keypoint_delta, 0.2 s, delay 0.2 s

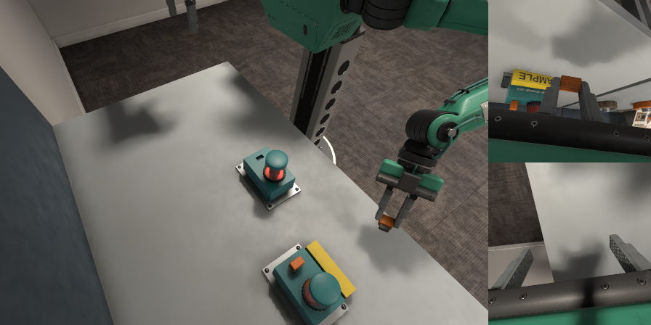R -170 360 747, 0 100 0, 60 0 -80, 110. L 324 537 229, -26 76 -60, 83 -13 -53, 27. Camera 621, 1 82 58, 100 -1 0

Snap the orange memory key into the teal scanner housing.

R500501500500499500500499500 L460463511490514525541512501
